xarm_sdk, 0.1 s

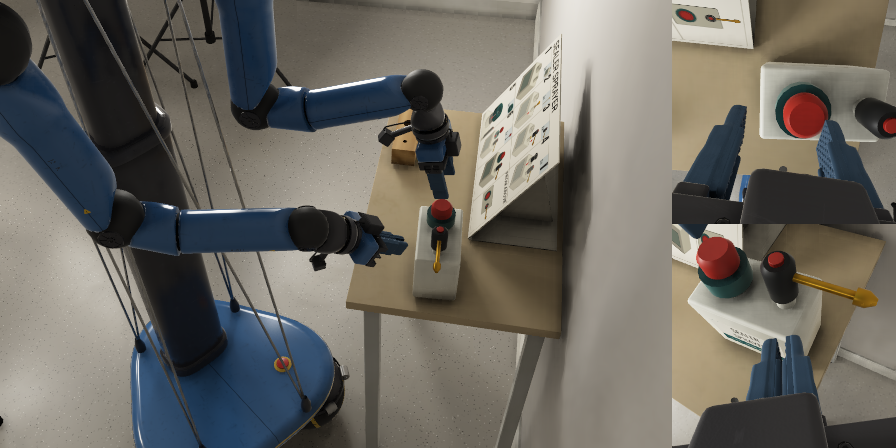R 384 257 188, 24 75 -61, 95 -31 0, 5. L 353 416 225, 21 13 -97, 53 -85 0, 56. Base. Camera 1025 -421 1326, -51 42 -76, 67 74 -4
right.set_servo_cartesian([383.7, 257.5, 188.0, 179.9, -52.1, 72.0])
right.set_gripper_position(45)
left.set_servo_cartesian([352.9, 416.3, 225.2, 180.0, -14.1, 31.9])
left.set_gripper_position(507)
base.move(0.0, 0.0, 0.0)

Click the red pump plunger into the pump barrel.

right.set_servo_cartesian([383.8, 257.8, 187.8, 179.9, -52.1, 72.0])
right.set_gripper_position(68)
left.set_servo_cartesian([339.0, 439.5, 242.9, 180.1, -13.9, 32.0])
base.move(0.0, -0.2, 0.0)
